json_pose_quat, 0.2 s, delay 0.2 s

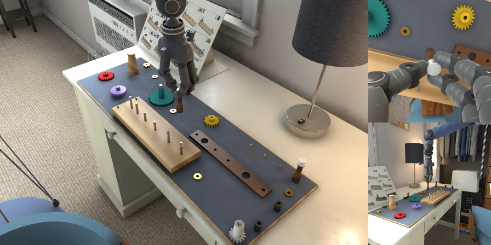R 731 -243 151, 3 -3 -100, 40 -91 4, 1, tips 0 -12 176, 15 15 178, -15 7 177. Base. Camera 402 -949 701, 33 67 -66, 89 -45 -1
{"arm": {"position": [0.731, -0.243, 0.151], "rotation": [0.018, 0.978, 0.206, 0.010], "gripper": 0.001, "thumb": [0.000, -0.012, 0.176], "index": [0.015, 0.015, 0.178], "middle": [-0.015, 0.007, 0.177]}, "base": [0.000, 0.000, 0.000]}

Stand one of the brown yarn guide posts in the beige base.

{"arm": {"position": [0.680, -0.154, 0.158], "rotation": [0.014, 0.896, 0.444, 0.011], "gripper": 0.000, "thumb": [0.000, -0.007, 0.174], "index": [0.015, 0.009, 0.176], "middle": [-0.015, 0.005, 0.175]}}
